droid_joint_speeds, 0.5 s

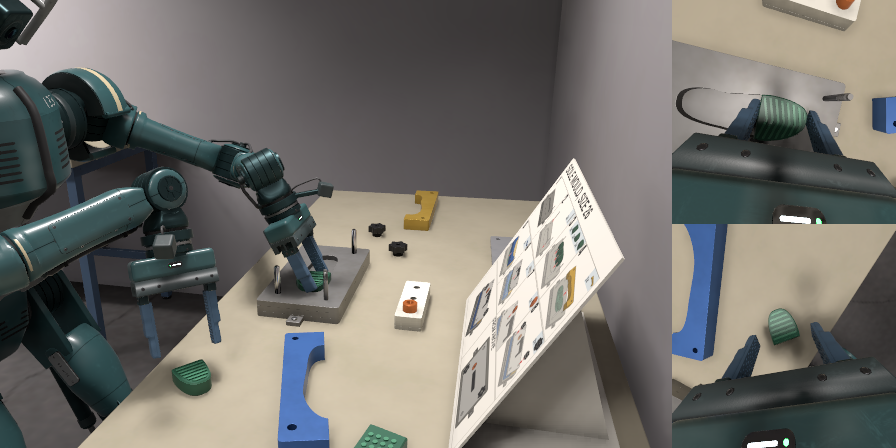R joints 70 27 -74 101 -126 107 107, 494 -133 62, 26 -24 -93, -67 -74 0, 72. L joints 60 33 -61 96 -136 90 59, 563 163 46, 42 5 -90, 12 -99 0, 65. Torso joints 377. Base. Camera 957 -749 484, -34 88 -33, 93 36 -2

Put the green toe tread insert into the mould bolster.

[0.00, 0.00, 0.00, 0.00, 0.00, 0.00, 0.00, 0.35, 0.00, 0.00, 0.00, 0.00, 0.00, -0.01, 0.00, 0.31, 0.000, 0.000, 0.000, 0.000]
